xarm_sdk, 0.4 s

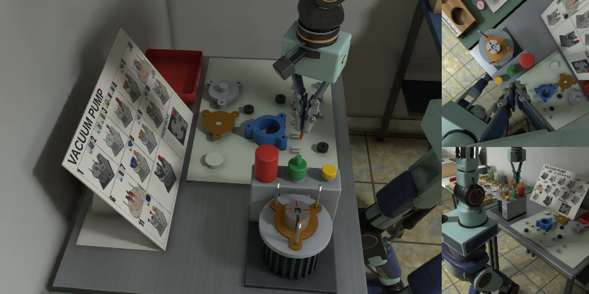R 410 23 270, 0 -1 -100, 84 -54 0, 3. Base. Camera 602 641 873, -4 -68 -73, -100 9 -2
arm.set_servo_cartesian([410.1, 23.4, 270.0, 179.8, 0.3, 57.3])
arm.set_gripper_position(19)
base.move(0.0, 0.0, 0.0)

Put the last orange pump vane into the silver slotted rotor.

arm.set_servo_cartesian([427.0, 103.6, 269.7, 179.8, -0.2, 70.1])
arm.set_gripper_position(0)
base.move(0.1, 0.0, 0.0)
